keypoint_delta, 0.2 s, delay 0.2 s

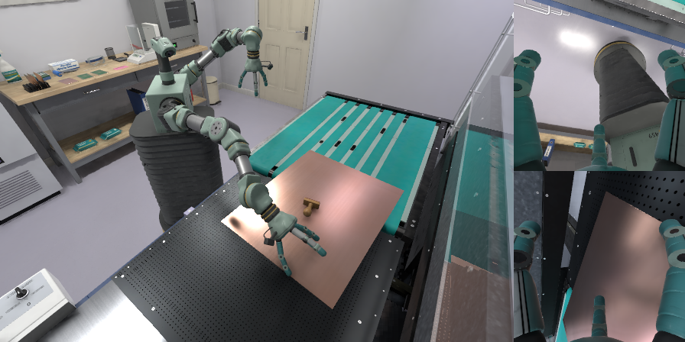R 145 657 399, 68 50 -53, -26 85 47, 142, tips 0 -82 147, 73 41 146, -71 41 147. L -22 482 1267, 0 100 0, 15 0 -99, 142, tips 0 82 147, 71 -41 147, -71 -41 147. Camera 717, -1 64 77, 100 1 0

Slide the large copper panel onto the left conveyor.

R521504518505509512509493512i485511501m500500500 L501500499
